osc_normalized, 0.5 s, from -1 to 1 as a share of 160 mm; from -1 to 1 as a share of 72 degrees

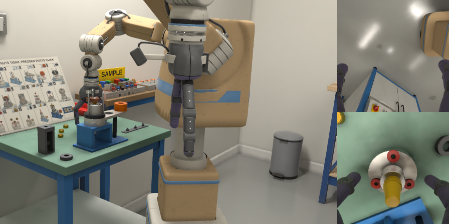R 347 -309 47, 0 0 -100, -96 -29 0, 93, tips 0 -55 146, 0 54 147. L 146 616 285, 0 0 -100, 0 -100 0, 126, tips 0 75 146, 0 -74 147. Base. Camera 257 1225 473, -14 -96 -24, -99 13 5

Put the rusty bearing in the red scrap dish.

[-0.044, 0.324, 0.590, 0.000, 0.000, 0.000, -0.47, 0.000, 0.000, 0.000, 0.000, 0.000, 0.000, -0.001, 0.000, 0.000, 0.000, 0.000, 0.000, -1.00, 0.000, 0.000, 0.000, 0.000, 0.000, 0.000, 0.000, 0.000, 0.000]
